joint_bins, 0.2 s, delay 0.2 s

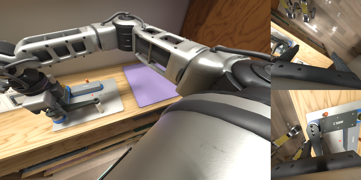R joints 91 9 -90 90 -89 90 14, 412 34 113, 1 0 -100, 92 -39 1, 30. L joints 3 126 27 112 135 -99 34, 300 310 353, 0 0 -100, 0 100 0, 110. Torso joints 364. Base. Head -42 50. Camera 97 -52 433, 48 -43 -77, -67 -74 0

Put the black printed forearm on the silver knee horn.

127 128 127 128 127 127 128 1 128 128 128 128 128 128 128 255 128 128 128 128 128 128
